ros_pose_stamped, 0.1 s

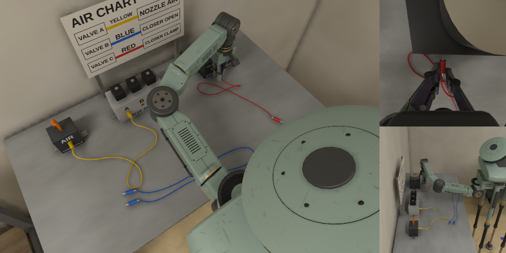R 708 -315 917, 0 0 -100, 3 -100 0, 12. Base. Camera 154 213 1779, 41 -28 -87, -56 -83 1
pose: {position: {x: 0.7082, y: -0.3152, z: 0.9172}, orientation: {x: 1.000, y: 0.014, z: -0.002, w: 0.002}}
gripper: {position: 0.0124}
base: {forward: 0.0000, left: 0.0000, turn_left: 0.000}

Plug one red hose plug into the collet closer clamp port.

pose: {position: {x: 0.7102, y: -0.3156, z: 0.9177}, orientation: {x: 1.000, y: 0.014, z: -0.002, w: 0.002}}
gripper: {position: 0.0065}
